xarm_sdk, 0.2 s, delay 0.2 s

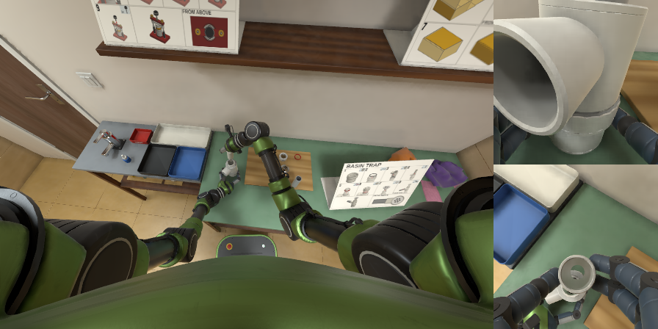R 562 73 1056, 45 27 -85, 54 -84 1, 24, tips 0 -21 145, 12 21 146, -12 20 147. L 537 80 826, 94 -26 -24, -26 -96 0, 53, tips 0 36 145, 12 -36 147, -12 -32 146. Base. Camera 97 -1 1764, 46 -1 -89, -2 -100 0
right.set_servo_cartesian([562.1, 72.8, 1056.3, 179.2, -31.5, 33.3])
right.set_gripper_position(163)
right.move_thumb(0.0, -20.6, 144.9)
right.move_index(11.5, 21.3, 146.1)
right.move_middle(-11.5, 20.0, 146.7)
left.set_servo_cartesian([537.2, 79.6, 826.5, -179.7, -76.3, -15.6])
left.set_gripper_position(358)
left.move_thumb(0.0, 36.5, 145.1)
left.move_index(11.5, -35.7, 146.9)
left.move_middle(-11.5, -31.8, 146.3)
base.move(0.0, 0.0, 0.0)

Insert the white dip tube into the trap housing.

right.set_servo_cartesian([537.7, 74.3, 1050.2, 178.7, -29.3, 33.4])
right.set_gripper_position(64)
right.move_thumb(0.0, -8.7, 140.9)
right.move_index(11.5, 12.9, 143.4)
right.move_middle(-11.5, 8.5, 142.8)
left.set_servo_cartesian([537.3, 79.5, 826.4, -180.1, -76.3, -15.2])
left.set_gripper_position(257)
left.move_thumb(0.0, 11.7, 139.6)
left.move_index(11.5, -14.4, 142.3)
left.move_middle(-11.5, -10.8, 140.6)
base.move(0.0, 0.1, 0.0)
